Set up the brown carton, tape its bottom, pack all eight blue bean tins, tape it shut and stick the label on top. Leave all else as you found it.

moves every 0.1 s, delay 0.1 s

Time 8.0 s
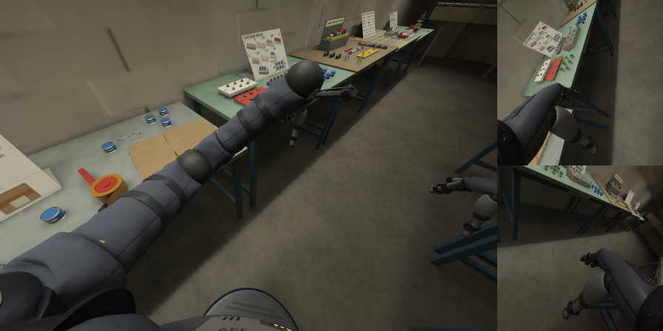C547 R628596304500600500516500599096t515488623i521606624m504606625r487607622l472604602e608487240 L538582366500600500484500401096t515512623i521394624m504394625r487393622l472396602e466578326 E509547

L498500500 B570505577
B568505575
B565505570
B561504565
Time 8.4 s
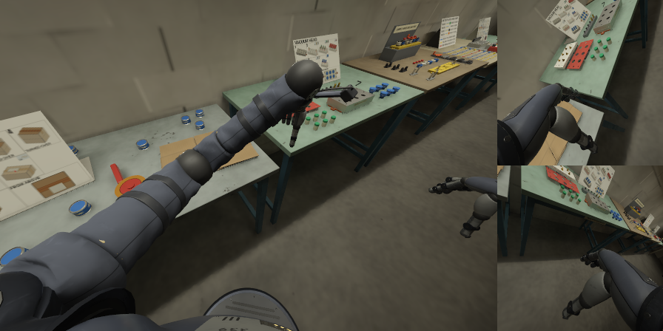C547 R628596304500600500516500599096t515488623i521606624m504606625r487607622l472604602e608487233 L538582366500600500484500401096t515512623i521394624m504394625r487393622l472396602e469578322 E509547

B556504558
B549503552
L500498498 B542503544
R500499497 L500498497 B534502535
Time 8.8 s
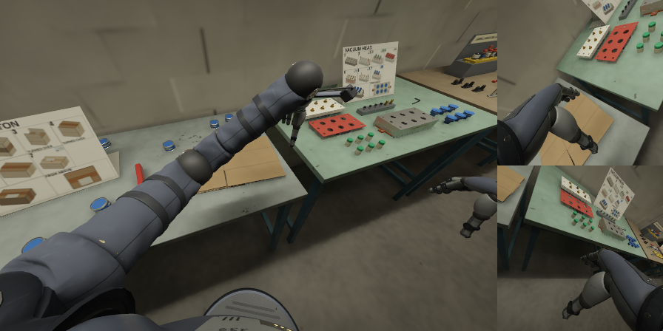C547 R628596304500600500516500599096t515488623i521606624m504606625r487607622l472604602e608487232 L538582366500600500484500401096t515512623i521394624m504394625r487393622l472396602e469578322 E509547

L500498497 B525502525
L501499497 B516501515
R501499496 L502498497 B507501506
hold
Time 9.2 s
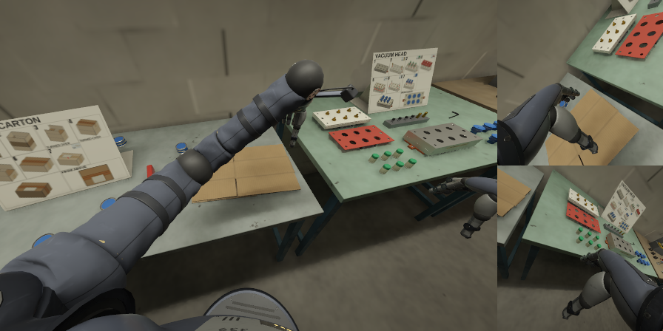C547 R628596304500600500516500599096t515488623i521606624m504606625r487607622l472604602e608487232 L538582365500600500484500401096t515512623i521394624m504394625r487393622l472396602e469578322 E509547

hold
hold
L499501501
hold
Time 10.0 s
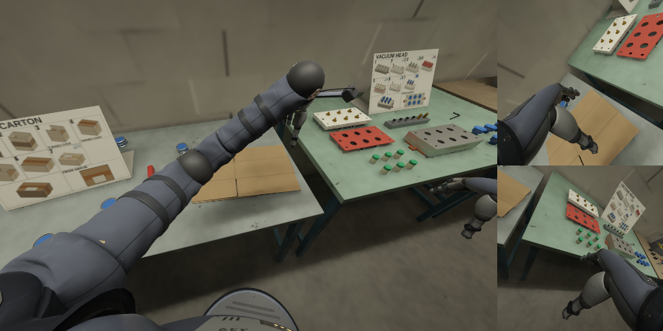C547 R628596304500600500516500599096t515488623i521606624m504606625r487607622l472604602e608487232 L538582366500600500484500401096t515512623i521394624m504394625r487393622l472396602e469578322 E509547

L464510501500498500500t500488501i500511501m500512500r500512500e457499508
L454513500500497500500t500488500i500512500m500512500r500512500l500505503e445496508
L449514499500496500500t500495501i500501500m500501500r500505500l500504502e440494505
L449514499499496500500t500481500i500510501m500506500r500504500l501505502e445501498
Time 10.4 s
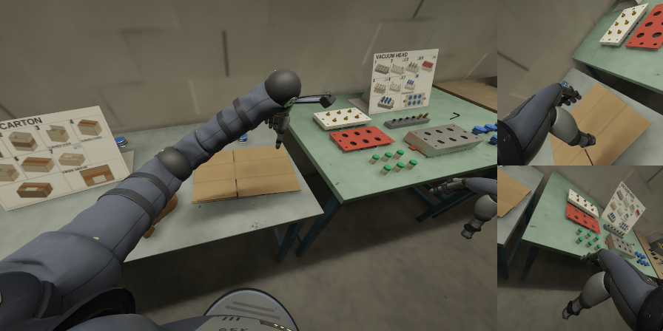C547 R629596304500600500516500599096t515488623i521606624m504606625r487607622l472604602e608487232 L522587366500600501489501401075t515498624i521408626m504408625r488407622l472404606e446577326 E509547

L450514500499497500500t500495500i500502500m500501500e452509492
L451515499499497500500t501484499i500509500m500506500e455512488
L451514499499496500500t500508499i500498499m500501500e456511486
L450513500500496500500
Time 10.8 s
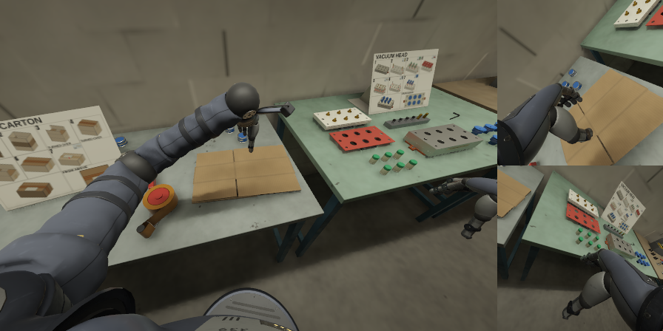C547 R629596304500600500516500599096t515488623i521606624m504606625r487607622l472604602e608487232 L503593365500600500493500400061t515488625i521413626m504410625r488410622l473409608e430580323 E509547

L450514500500496500500
L450514500500496500500
L450515499500496501500
L450515499499497501500
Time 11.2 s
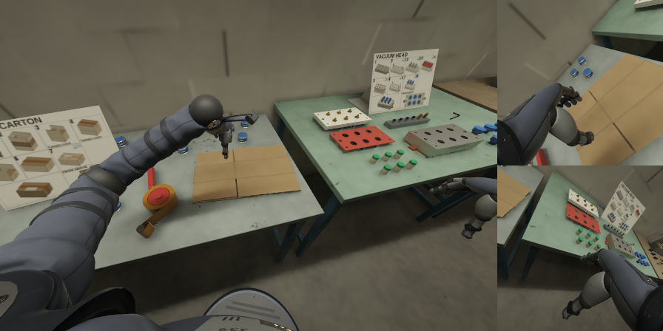C547 R629596304500600500516500599096t515488623i521606624m504606625r487607622l472604602e608487232 L481598365501600501499501400069t515495624i521411625m504411625r488410622l473409608e412584314 E509547

L450514500499497500500e459496471
L450514500500496500500
L450514499500496500500
L450514499500496500500e468496467
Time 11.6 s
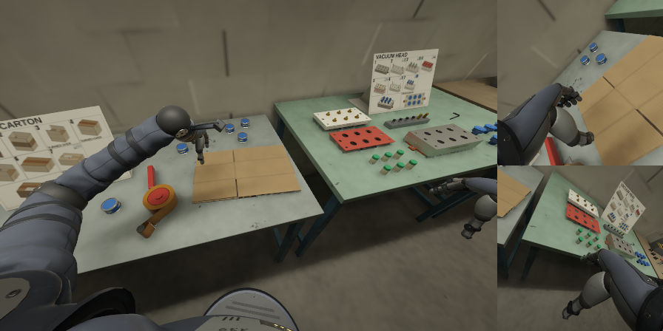C547 R629596304500600500516500599096t515488623i521606624m504606625r487607622l472604602e609487232 L459605365500600500504500400069t515495624i521411625m504411625r488410622l473409608e394583302 E509547

L450514500500496500500
L450515500500496500500
L450514500500496500500
L450514499500496500500
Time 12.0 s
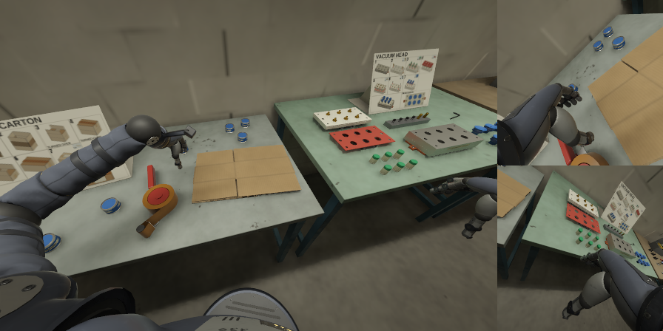C547 R629596304500600500516500599096t515488623i521606624m504606625r487607622l472604602e608487233 L438611365500600500510500400069t515495624i521411625m504411625r488410622l473409608e381579287 E509547

L450514499500496501500
L450514500500496501500
L451514500500497500500
L452513499500497500500
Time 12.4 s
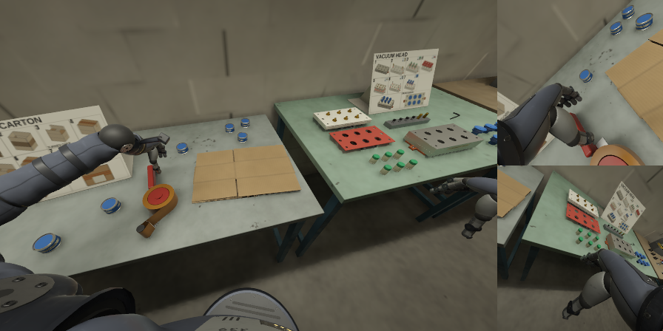C547 R629596304500600500516500599096t515488623i521606624m504606625r487607622l472604602e608487233 L416617365500600500516500401069t515495624i521411625m504411625r488410622l473409608e372570275 E509547

L460511499501497500500
L472508500501497500500
L486504500
L495501500
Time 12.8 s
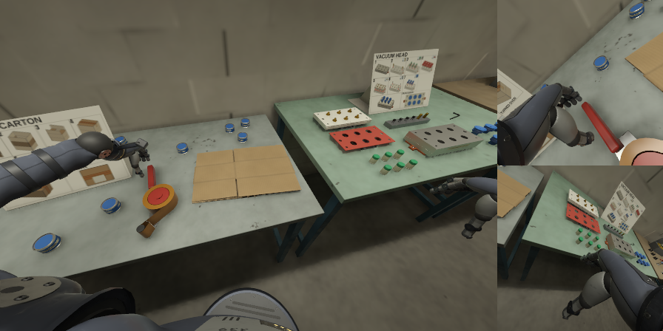C547 R629596304500600500516500599096t515488623i521606624m504606625r487607622l472604602e608487233 L399622365500600500520500402069t515495624i521411625m504411625r488410622l473409608e369562269 E509547

hold
hold
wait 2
R502500499501501501500
R503500498502503501500
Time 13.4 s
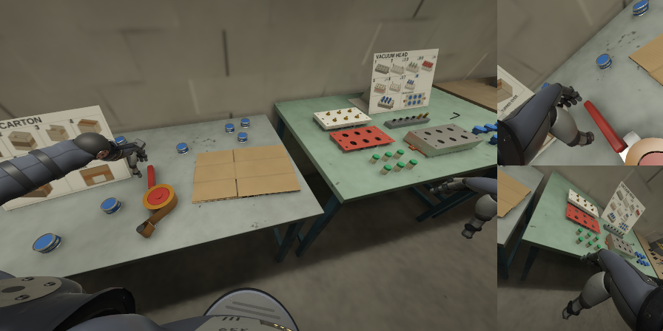C547 R629596304500600500516500599096t515488623i521606624m504606625r487607622l472604602e608487233 L398622365500600500520500402069t515495624i521411625m504411625r488410622l473409608e368561268 E509547

R504500498503504502500
R505500497503504502500
R506500497504505503500
R506502497505507504500
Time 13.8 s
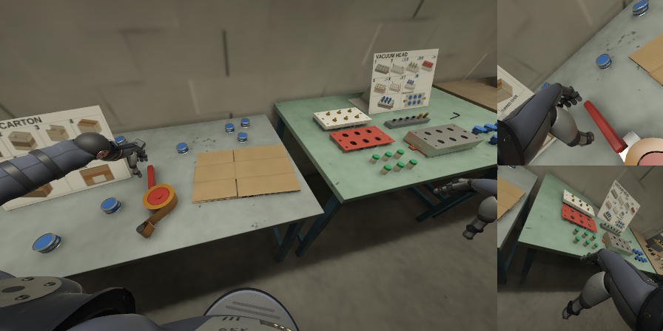C547 R630596303498600504521497598096t515488623i521606624m504606625r487607622l472604602e611489228 L398622365500600500520500402069t515495624i521411625m504411625r488410622l473409608e368562268 E509547

R505504497505507505500
R503506497506507506500
R501507499506508507500
R497509502506507508500
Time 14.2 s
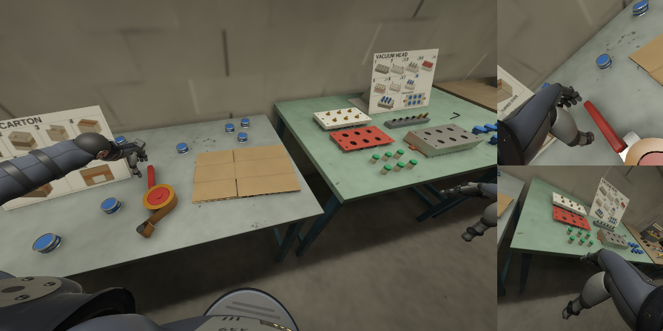C547 R632597302490599514533490594096t515488623i521606624m504606625r487607622l472604602e620500214 L398622365500600500520500402069t515495624i521411625m504411625r488410622l473409608e368562268 E509547

R493511505505506509500
R488513508505505510500e522541480
R483513511505504511500e523548482
R476513516505502512500e522550489
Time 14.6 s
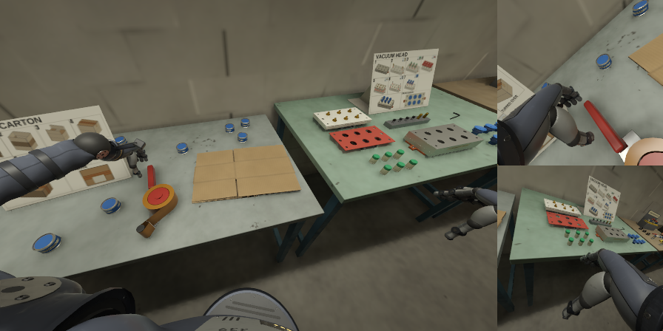C547 R629602304480595522542488590096t515488623i521606624m504606625r487607622l472604602e627512208 L398622365500600500520500402069t515495624i521411625m504411625r488410622l473409608e369562268 E509547

R469512520504500512500e520550498
R462509524503498511500e518552505
R455505527503496511500e516550512
R449501529503493510500e514548521 L500500500
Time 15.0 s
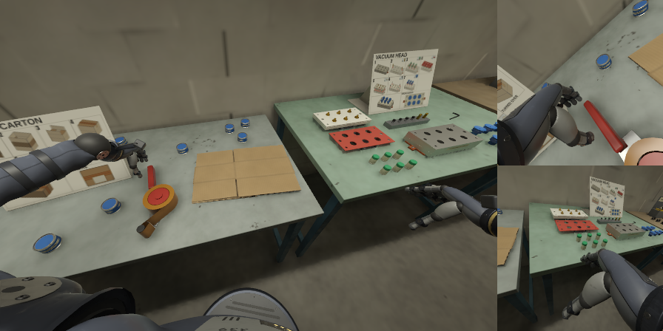C547 R615607313463589528544490589096t515488623i521606624m504606625r487607622l472604602e636534206 L398622365500600500520500402069t515495624i521411625m504411625r488410622l473409608e368562268 E509547

R444496529502490508500e512544531
R439490529502488506500
R435486526502486505500
R433482522502484502500e502525550
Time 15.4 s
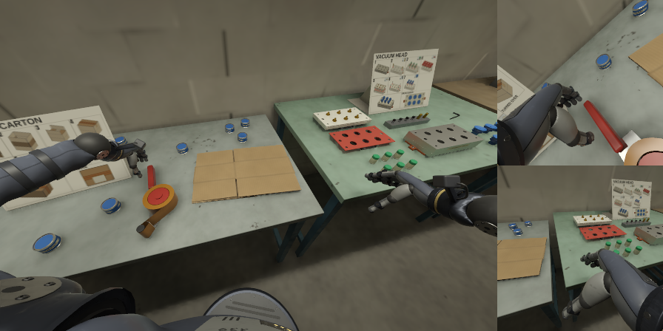C547 R591605325449582524533492594096t515488623i521606624m504606625r487607622l472604602e641553219 L398622365500600501520501402069t515495624i521411625m504411625r488410622l473409608e368562268 E509547

R432479517502483499500e498513555
R432475512502482496500e495505557
R435476506502482494500e491499556
R440477500503482491500e486490555
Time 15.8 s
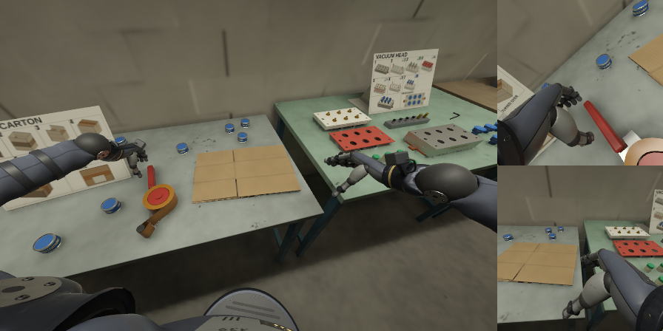C547 R561596333445582513508490599096t515488623i521606624m504606625r487607622l472604602e640561242 L398622365500600501520501402069t515495624i521411625m504411625r488410622l473409608e368562268 E509547

R445478496503482489500e483482553
R451481492503483487500e482477549
R457484489504485485500e479471543
R463486488505486484500e476466538
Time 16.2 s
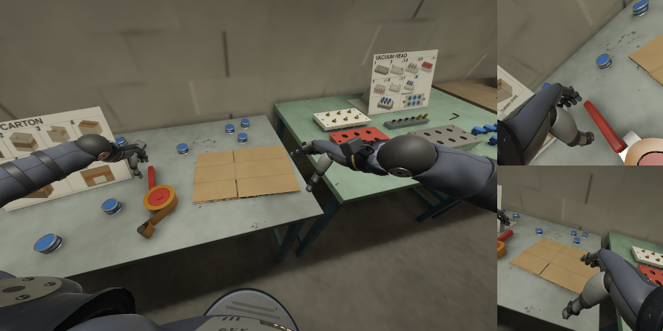C547 R538588331457590503480488597096t515488623i521606624m504606625r487607622l472604602e633554265 L398623365500600500520500402069t515495624i521411625m504411625r488410622l473409608e368562268 E509547

R470488488505487483500e474465533
R476491487505489482500e474465528
R481493488505490482500e473465523
R486494490505492483500e474465517
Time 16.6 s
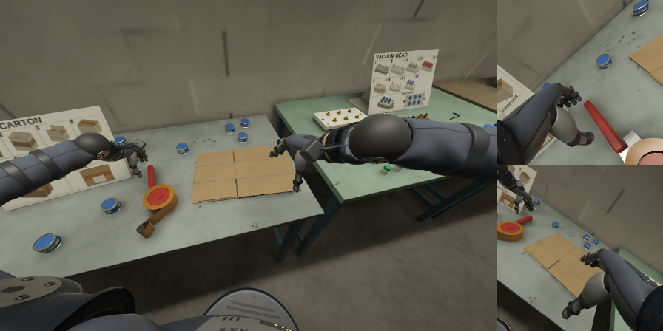C547 R525583326481598503459489590096t515488623i521606624m504606625r487607622l472604602e623539279 L398622365500600500520501402069t515495624i521411625m504411625r488410622l473409608e369562268 E509547

R490495491505493484500e476467512
R493496492505494485500e477470509
R496497494505496486500e479474507
R498497495504497488500e481477504
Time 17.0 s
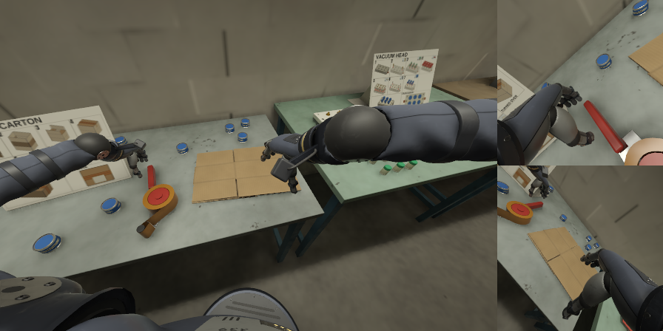C547 R521581322504599510447494585096t515488623i521606624m504606625r487607622l472604602e612525285 L398622365500600500520500402069t515495624i521411625m504411625r488410622l473409608e369562268 E509547

R498497496503497491500e485481502
R499498497503498492500e489484501
R500499498502499494500
hold
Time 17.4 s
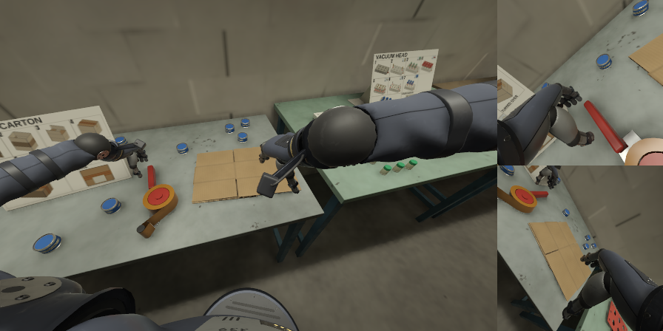C547 R521580321519597516443498582096t515488623i521606624m504606625r487607622l472604602e605516286 L398622365500600500520501402069t515495624i521411625m504411625r488410622l473409608e369562268 E509547

R501499500500500499500
hold
hold
hold
R495506508500502500500
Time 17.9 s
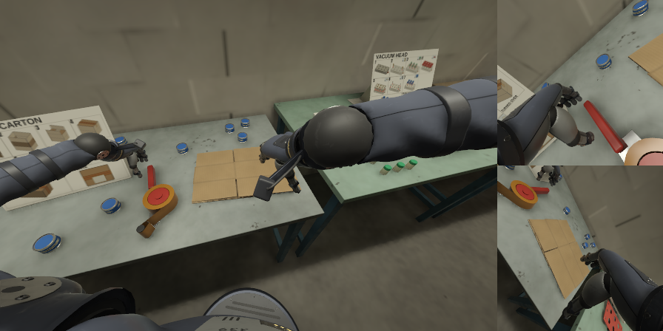C547 R521579320522596517443499582096t515488623i521606624m504606625r487607622l472604602e604515286 L398622365500600500520500402069t515495624i521411625m504411625r488410622l473409608e368562268 E509547

R490513517500504500500
R484520527500507500500 L500501501
R480524534500509500500e468511525
R479527537500510500500e464513525
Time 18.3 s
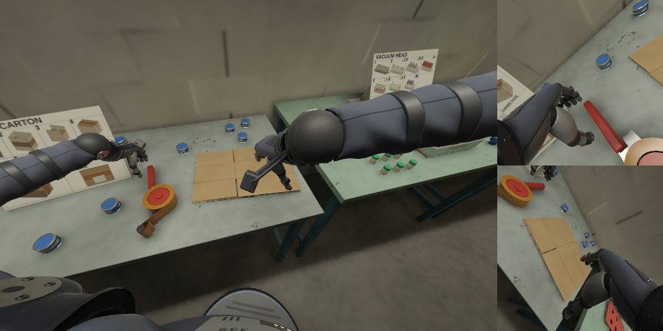C547 R517584327523596515448499585096t515488623i521606624m504606625r487607622l472604602e598518292 L398622365500600501520501402069t515495624i521411625m504411625r488410622l473409608e368562268 E509547

R478527538501510500500
R478527538501510500500 L501499500
R479528538501510500500
R479528538501510501500
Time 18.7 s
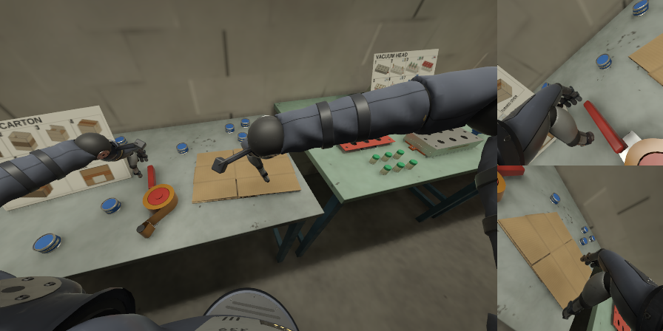C547 R508596343525596511461500592096t515488623i521606624m504606625r487607622l472604602e582525303 L398622365500600500520501402069t515495624i521411625m504411625r488410622l473409608e369562268 E509547

R479527538501510501500e462523514
R478526538501510500500e462531513
R478526538501510500500e465545512 L500500500
R478527538501510501500e465555509 L501500501
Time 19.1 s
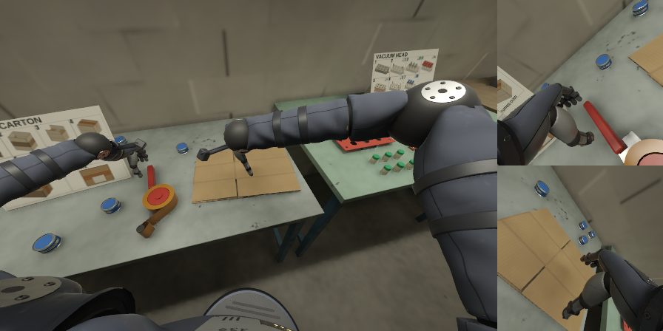C547 R499608359527596507475500597096t515488623i521606624m504606625r487607622l472604602e566536309 L398622365500600501520501402069t515495624i521411625m504411625r488410622l473409608e369562268 E509547

R480527537501509501500e464554503 Le500501500
R484523530501508500500e466543498
R489516521501506500500e473530496
R494508511e485516497
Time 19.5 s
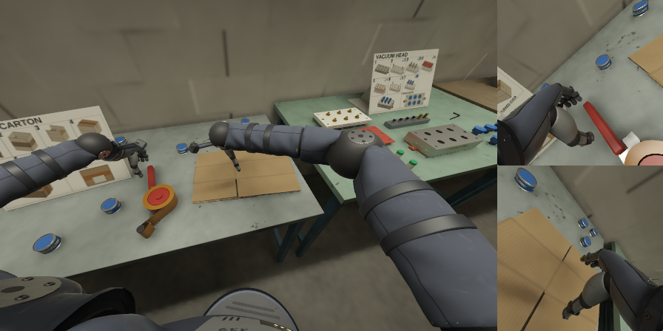C547 R491619374527596503489500599096t515488623i521606624m504606625r487607622l472604602e551557311 L398623365500600500520500402069t515495624i521411625m504411625r488410622l473409608e369562268 E509547

hold
R501500501501500500500
hold
hold
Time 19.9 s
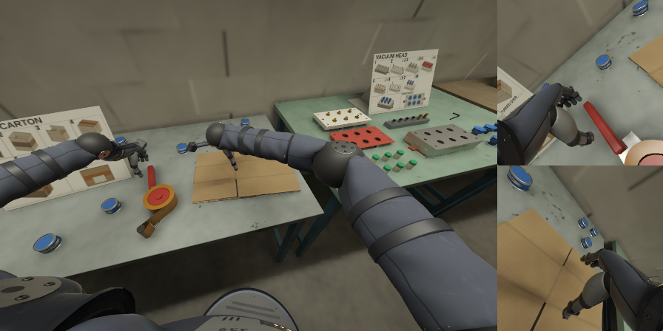C547 R489621377527596503491499600096t515488623i521606624m504606625r487607622l472604602e547561310 L398622365500600501520501402069t515495624i521411625m504411625r488410622l473409608e369563269 E509547

R501499500 L501500501
R503499500 L503500502500501500500 B500500503
R506500500500501500500 L505499503 B500500507
R507500500500502500500 L506500504500501500500 B500500512
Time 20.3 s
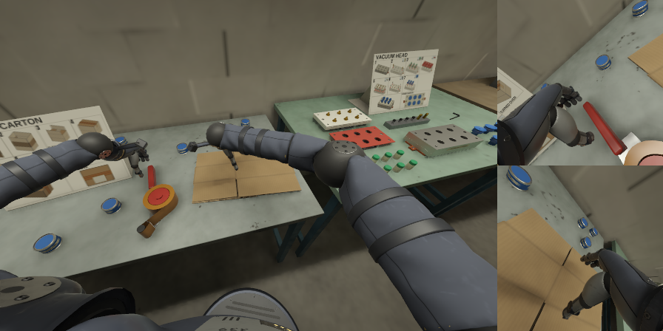C547 R490621377527596504491499600096t515488623i521606624m504606625r487607622l472604602e548561310 L399623366500600500520500402069t515495624i521411625m504411625r488410622l473409608e369563269 E509547

R507500500 L507500505500502500500 B500500516
R509500500500502500500 L509500506500502500500 B500500519
R513499501500502500500 L512499508500502500500 B500500520
R516499501500503500500 L515499509500503500500 B500500519
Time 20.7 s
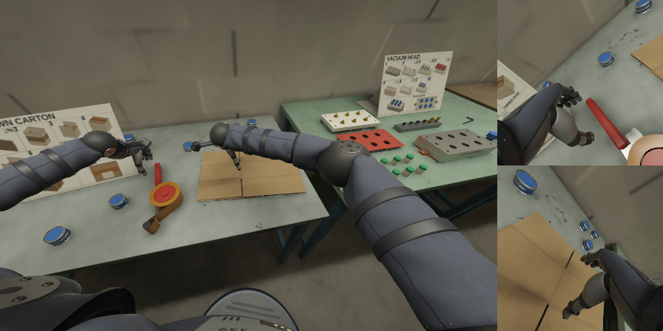C547 R493621377528596503494499600096t515488623i521606624m504606625r487607622l472604602e551561311 L402623368500600500517500402069t515495624i521411625m504411625r488410622l473409608e370567271 E509547

R518500501500503500500 L517500510500503500500 B500500516
R518500500500503500500 L517500510500503500500 B500500513
R515500500500503500500 L515500509500503500500 B500500508
R513500500500503500500 L512500507500502500500 B500500504
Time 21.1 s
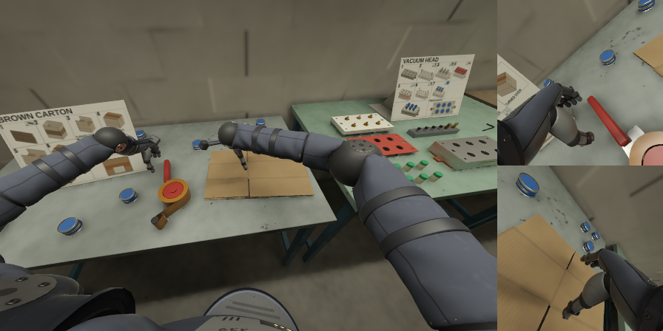C547 R500621378528596502498499600096t515488623i521606624m504606625r487607622l472604602e556561311 L409622372500600500513500401069t515495624i521411625m504411625r488410622l473409608e373573276 E509547

R511500500 L511500506500502500500
R509500500500501500500 L509500505
R506500499500501500500 L507500503500501500500
hold
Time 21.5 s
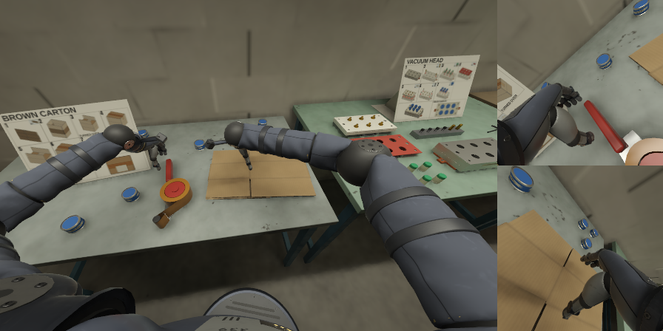C547 R505621378528596501501498600096t515488623i521606624m504606625r487607622l472604602e560561311 L414623375500600500510500401069t515495624i521411625m504411625r488410622l473409608e376577280 E509547

R501500500 L500499500
R501500500e501497500 L500499500
Re501497500
R500499500 L500500500
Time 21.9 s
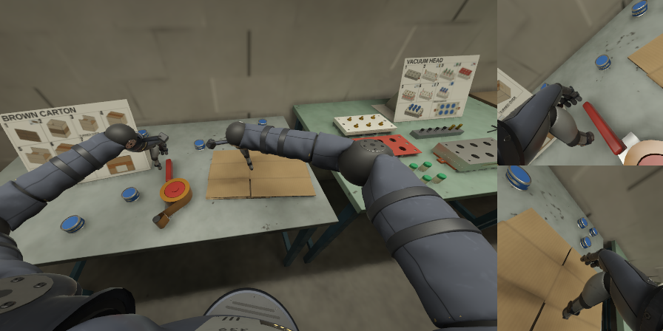C547 R506621378528596501502499600096t515488623i521606624m504606625r487607622l472604602e561561311 L414622375500600500510500400069t515495624i521411625m504411625r488410622l473409608e376577281 E509547

hold
R500501500 L500500500
R500509500e499512499
R500519500e499522497
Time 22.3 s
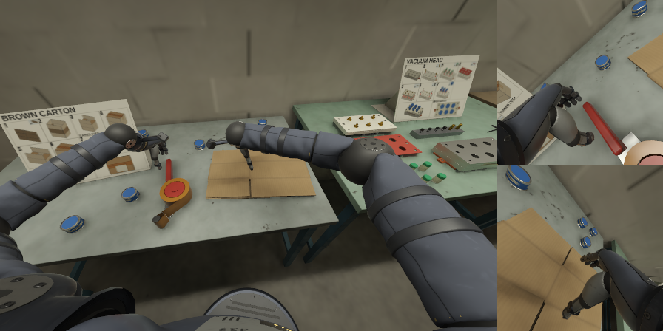C547 R506621378528596501502498600096t515488623i521606624m504606625r487607622l472604602e561561311 L414622375500600500510500400069t515495624i521411625m504411625r488410622l473409608e376577281 E509547

R499529499e497530495
R499533500e495530494
R499529500e495526494
R500519500e497520495
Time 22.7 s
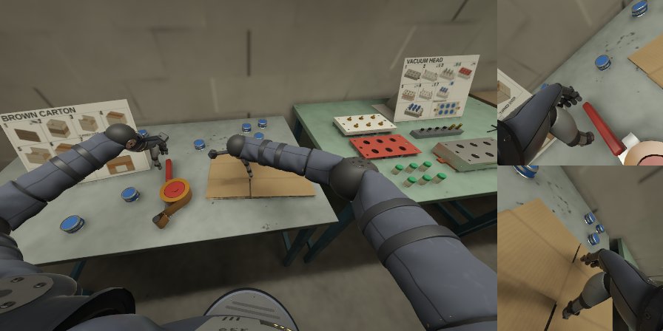C547 R505634378528596501502499600096t515488623i521606624m504606625r487607622l472604602e559572309 L414622375500600500510500400069t515495624i521411625m504411625r488410622l473409608e376577280 E509547

R500514499
R499511499
R493506500
R487504499
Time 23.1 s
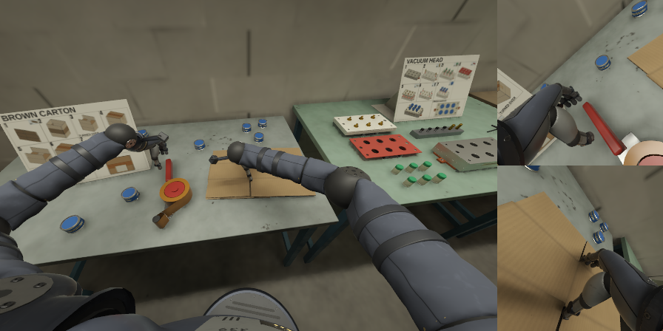C547 R505639378528596501502498600096t514487623i520606624m504606625r487607622l472604602e558578308 L414622375500600500510500400069t515495624i521411625m504411625r488410622l473409608e376577281 E509547

R479503499
R476501499t503500500
R485490499t504501500i502499500 L501500500
R501479499499500501500t503504501i502496501m500495500r500496500l500497502 L503500500
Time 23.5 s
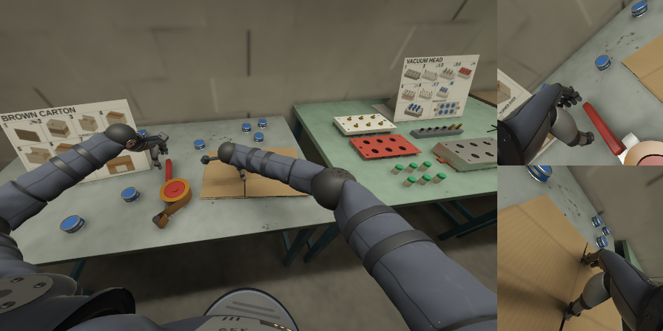C547 R497638377528596501502498600096t514488623i520606624m504607625r487607622l472604602e550578307 L414622375500600500510500400069t515495624i521411625m504411625r488410622l473409608e376577281 E509547

R522478501500501504500t500512501i500488501m500488500r500488500l500491505 L510499500
R538484501500501506500t499515501i500485501m500488500r500488500 L517499500
R549490501500501507500t499508501m500488500r500488500l501491504e556496499 L522499500
R552492501499500508500t500506500i500495500m500495500r500495500l501497501e559496494 L523500501
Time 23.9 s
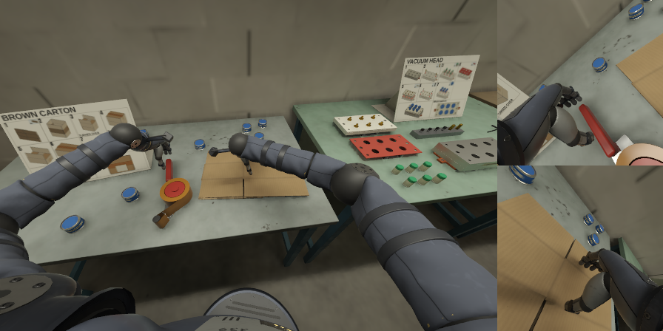C547 R507630378522598501503499600078t515501624i521592625m504595625r488595622l472596607e561576308 L419622375500600500510500400069t515495624i521411625m504411625r488410622l473409608e378579282 E509547

R552493501499500508500i500499500m500500501r500496500l500497501e557498489 L522500501
R552493501500500508500t501518500i499493500m500498500e552500486 L522500501
R552493501500501508500t500501500i499500500m500498500r500499500l500498501e549499483 L523500500
R553493502499501508500i500501500 L523500500
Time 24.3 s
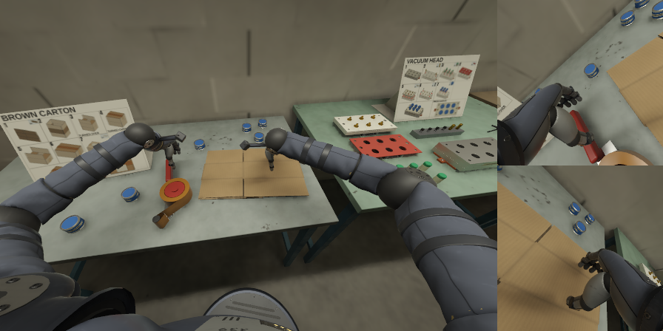C547 R529627378510599501503499600063t515511625i521586625m504591626r488590622l472592608e585575304 L429622376500600500510500400069t515495624i521411625m504411625r488410622l473409608e382582286 E509547

R552493502499500508500l500499500 L522500501
R552493501500500508500 L522500501
R552494501500501508500 L523500501
R551494501499501508500e531495477 L522500500
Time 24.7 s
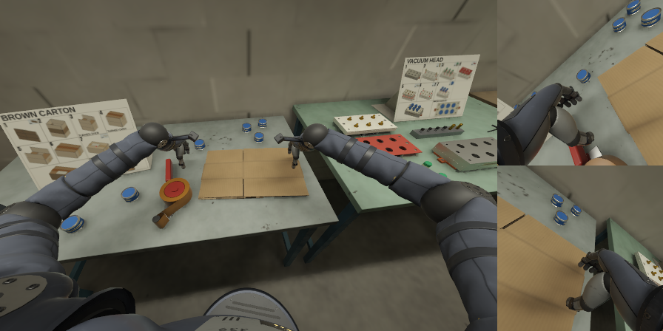C547 R552624379498600500504500600070t515505624i521589625m504590625r488590622l473588609e604574295 L439622376500600500510500400069t515495624i521411625m504411625r488410622l473409608e387586291 E509547

R542495501499501506500e524494481 L518500500
R530495501500500505500e516496487 L512500500
R515498500 L506500501
hold
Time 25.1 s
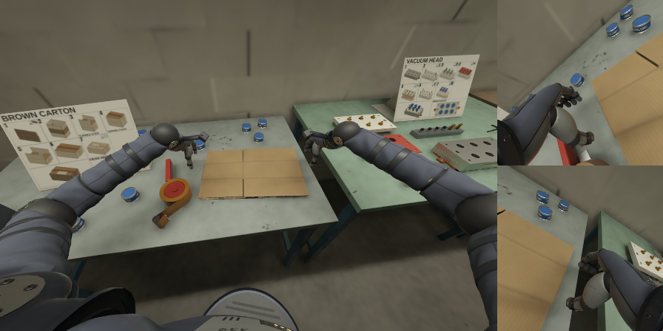C547 R567622379489599500504501600070t515505624i521589625m504590625r488590622l473588610e614573287 L445622376500600500510500400069t515495624i521411625m504411625r488410622l473409608e391589295 E509547

R499500500
L500500499
hold
hold
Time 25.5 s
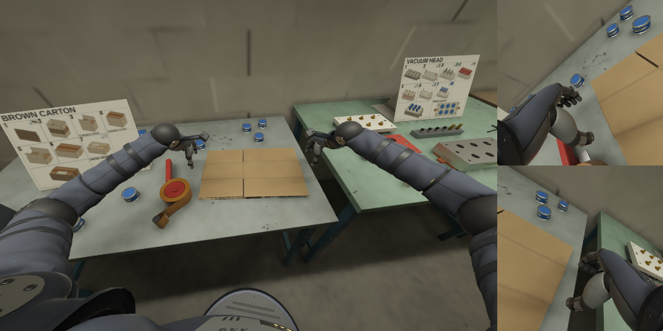C547 R567622379489599500504501600070t515505624i521589625m504590625r488590622l473588610e615573286 L446622376500600500510500400069t515495624i521411625m504411625r488410622l473409608e391589295 E509547

R501508500 L500508500
R501516501 L500516500
R501524501 L500524499
R500527502 L500527499
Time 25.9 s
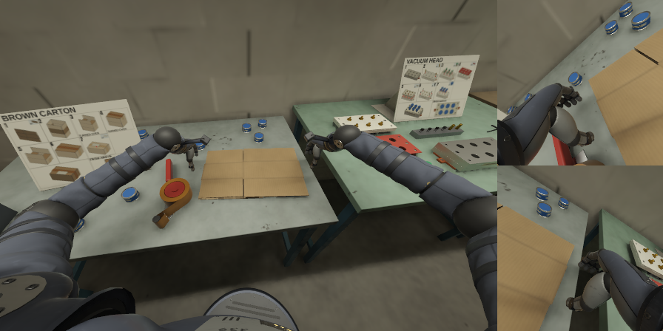C547 R568627379489599500504501600070t515505624i521589625m504590625r488590622l473588610e614574286 L446627376500600500510500400069t515495624i521411625m504411625r488410622l473409608e392590295 E509547

R500528501 L500528499
R500526500 L501526500
R500521499 L500520500
R499514500 L500514499
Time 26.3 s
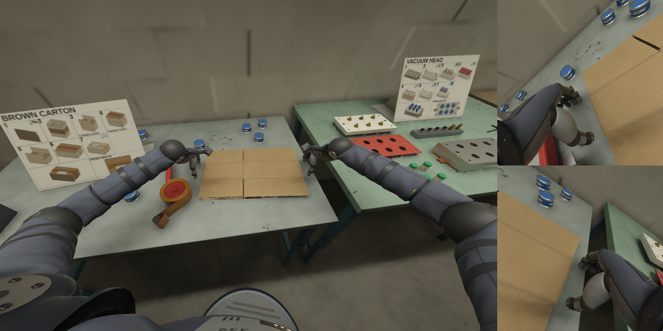C547 R568639380490599500504501600070t515505624i521589625m504590625r488590622l473588610e612580286 L446638376500600500510500400069t515495624i521411625m504411625r488410622l473409608e393594292 E509547

R500507500 L500507499
L500503500
hold
hold
R496502499 L505500500m500499500
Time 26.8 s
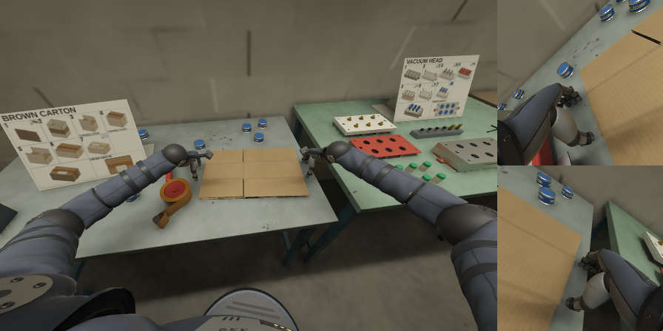C547 R568641380490599500504500600070t515505624i521589625m504589625r488590622l473588610e612581286 L446641376500600500510500400069t515495624i521411625m504411625r488410622l473409608e393596292 E509547

R492502499 L509500500
R489502499 L511500501
R489500499e496497505 L510500501
R490490499499499497500
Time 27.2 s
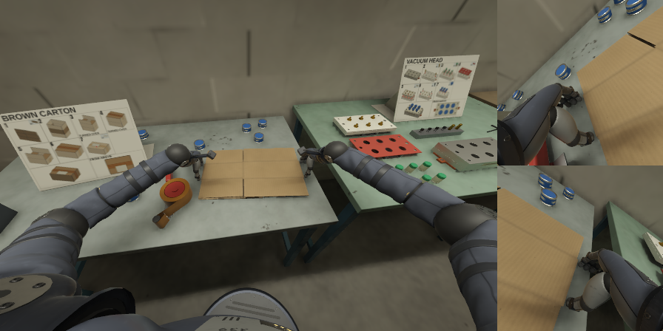C547 R565641380490599500504500600070t515505624i521589625m504589625r488590622l473588610e611582287 L449641376500600500510500400070t515495624i521411625m504411625r488410622l473409608e395597293 E509547

R492479500500499493500 L502500500
R491472500500500489500
R489471499500500486500
R486472499500499485500t503499500 L500500500t503501501
